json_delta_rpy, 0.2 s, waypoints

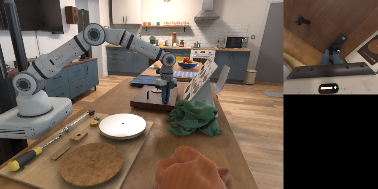R 740 99 62, 0 0 -100, 84 55 0, 13. Base. Camera 649 -790 401, -4 94 -33, 100 5 2

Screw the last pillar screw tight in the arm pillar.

{"arm": {"position": {"x": 0.6, "y": 0.1, "z": -0.2}, "rotation": {"roll": 0.0, "pitch": 0.0, "yaw": 0.1}}, "base": {"forward": 0.3, "left": 0.0, "turn_left": 0.0}}
